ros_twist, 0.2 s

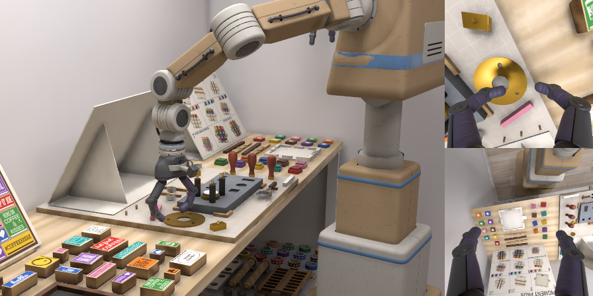R 286 -195 401, 0 0 -100, 0 100 0, 126, tips 0 -74 146, 0 74 147. L 287 576 35, -1 0 -100, 22 97 -1, 45, tips 0 34 137, 0 -28 130. Base. Camera -598 1701 540, 54 -81 -23, -83 -56 1

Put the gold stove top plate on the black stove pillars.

right_twist: {linear: {x: 0.000, y: 0.000, z: 0.000}, angular: {x: 0.00, y: 0.00, z: 0.00}}
right_gripper: {position: 0.126}
right_thumb: {thumb_x: 0.000, thumb_y: 0.000, thumb_z: 0.000}
right_index: {index_x: 0.000, index_y: 0.000, index_z: 0.000}
left_twist: {linear: {x: 0.001, y: 0.001, z: -0.002}, angular: {x: 0.00, y: 0.00, z: 0.00}}
left_gripper: {position: 0.044}
left_thumb: {thumb_x: 0.000, thumb_y: -0.021, thumb_z: -0.027}
left_index: {index_x: 0.000, index_y: 0.000, index_z: 0.000}
cmd_vel: {linear: {x: 0.000, y: 0.000}, angular: {z: 0.00}}
